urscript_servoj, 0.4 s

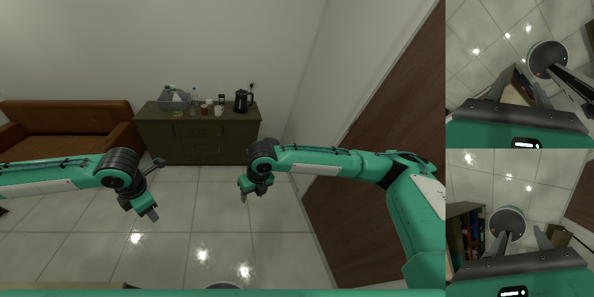R joints 76 37 -84 126 79 -94 67, 430 -108 1133, 0 0 -100, 35 -94 0, 60. L joints 85 62 -89 143 86 -90 35, 358 235 1171, 0 0 -100, -71 -70 0, 60. Torso joints 840. Base. Head 0 42. Camera 139 2 1637, 74 0 -67, 0 -100 0
servoj([1.3199, 0.6525, -1.4713, 2.1976, 1.3753, -1.6431, 1.1741]) # right
rq_move(117) # right
servoj([1.4920, 1.0883, -1.5580, 2.4933, 1.4980, -1.5672, 0.6143]) # left
rq_move(117) # left
set_torso([0.840])
set_base([0.000, 0.000, 0.0000])
set_head([-0.0003, 0.7347])

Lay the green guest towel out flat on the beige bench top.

servoj([1.4922, 1.0863, -1.5582, 2.4919, 1.4983, -1.5682, 0.6146]) # left
set_base([-0.001, 0.002, 0.0408])
